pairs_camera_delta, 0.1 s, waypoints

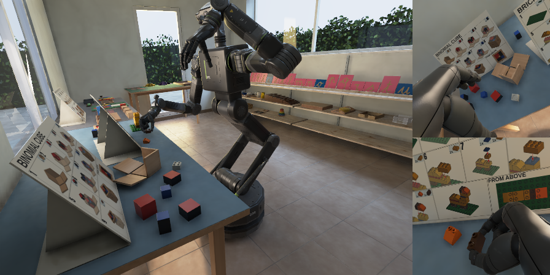R -339 -43 1238, 33 82 -47, -93 18 -33, 14, tips 15 28 124, 14 69 125, 6 45 63, -10 43 56, -22 42 51. L -35 -272 802, 6 94 34, 85 -23 48, 96, tips 15 12 123, 21 -106 124, 4 -106 125, -13 -107 122, -28 -104 102. Base. Camera 1146, -6 -94 -34

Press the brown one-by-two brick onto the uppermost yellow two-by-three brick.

R: position x=+1 y=+14 z=+5 rotation rx=-0.6 ry=+0.1 rz=+0.0 grip=-14 thumb thumb_x=+0 thumb_y=+8 thumb_z=-1 index index_x=+1 index_y=-9 index_z=-2 middle middle_x=+0 middle_y=+0 middle_z=+0 ring ring_x=+0 ring_y=+0 ring_z=+0 little little_x=+0 little_y=+0 little_z=+0 | L: position x=+0 y=+0 z=+0 rotation rx=+0.3 ry=+0.1 rz=-0.2 | base forward=+0 left=+0 turn_left=+0.0
